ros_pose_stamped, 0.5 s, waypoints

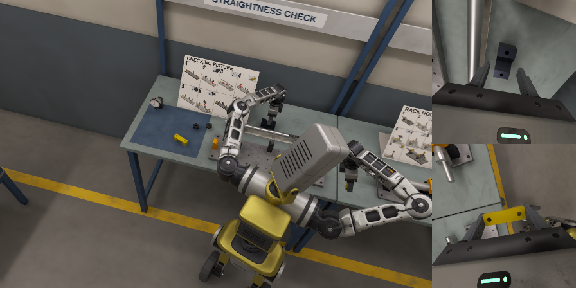R 325 -242 214, 9 -32 -94, -96 -27 0, 80. L 594 238 70, 0 0 -100, 95 32 0, 58. Base. Camera -634 -30 1348, 56 26 -79, 52 -85 8
right_pose: {position: {x: 0.3254, y: -0.2418, z: 0.2144}, orientation: {x: 0.785, y: -0.595, z: 0.137, w: 0.103}}
right_gripper: {position: 0.0797}
left_pose: {position: {x: 0.5938, y: 0.2378, z: 0.0697}, orientation: {x: -0.584, y: -0.812, z: 0.000, w: 0.001}}
left_gripper: {position: 0.0579}
base: {forward: 0.0000, left: 0.0000, turn_left: 0.000}

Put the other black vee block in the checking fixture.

right_pose: {position: {x: 0.3254, y: -0.2417, z: 0.2147}, orientation: {x: 0.785, y: -0.595, z: 0.137, w: 0.103}}
right_gripper: {position: 0.0695}
left_pose: {position: {x: 0.5924, y: 0.2382, z: 0.0156}, orientation: {x: -0.584, y: -0.812, z: 0.000, w: 0.001}}
base: {forward: -0.0001, left: 0.0000, turn_left: 0.000}
